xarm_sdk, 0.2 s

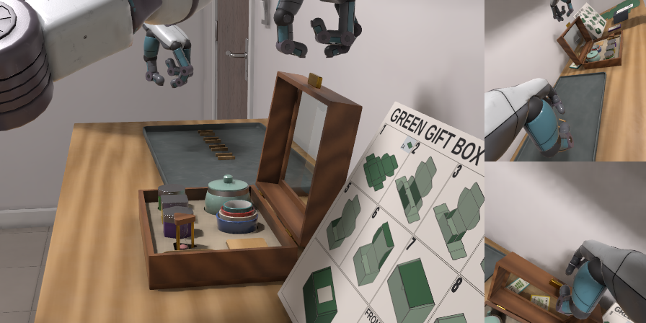R 888 -171 297, -1 0 -100, 100 1 -1, 14, tips 24 33 133, 26 81 135, 9 54 92. L 698 359 175, 0 0 -100, -71 71 0, 11, tips 24 -36 133, 26 -80 135, 9 -54 93. Base. Camera 582 -1235 423, 17 95 -26, 98 -17 1
right.set_servo_cartesian([888.1, -170.9, 297.3, -179.6, 0.1, 90.7])
right.set_gripper_position(100)
right.move_thumb(24.3, 33.2, 132.9)
right.move_index(25.9, 81.1, 134.7)
right.move_middle(8.9, 54.0, 92.4)
left.set_servo_cartesian([698.4, 358.6, 174.9, -179.8, 0.1, -134.9])
left.set_gripper_position(77)
left.move_thumb(24.0, -36.0, 133.2)
left.move_index(25.9, -80.4, 135.5)
left.move_middle(8.5, -53.9, 92.8)
base.move(0.0, 0.0, 0.0)

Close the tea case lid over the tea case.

right.set_servo_cartesian([887.8, -170.0, 295.3, -180.0, -0.1, 90.7])
right.set_gripper_position(109)
right.move_thumb(24.0, 32.9, 133.0)
right.move_index(26.1, 83.1, 135.2)
right.move_middle(9.1, 54.1, 92.2)
left.set_servo_cartesian([697.8, 357.9, 174.6, -179.9, 0.1, -134.9])
left.set_gripper_position(80)
left.move_thumb(24.1, -36.0, 133.2)
left.move_index(25.9, -80.4, 135.4)
left.move_middle(8.5, -54.0, 92.9)
